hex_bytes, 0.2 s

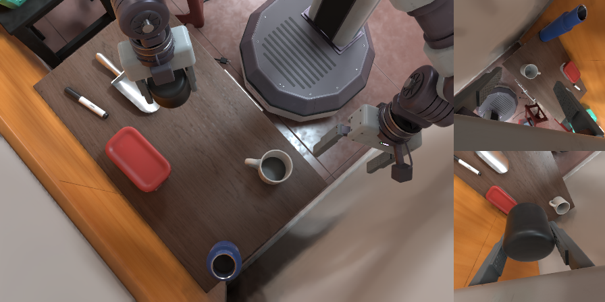R -104 793 228, 8 96 -26, 96 0 28, 71. L 218 834 111, -34 90 -27, -93 -27 24, 104. Camera 1178, 0 99 15, 100 0 0

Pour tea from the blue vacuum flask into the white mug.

7A978B69D80080080067D88086296D7A48D9CCE000
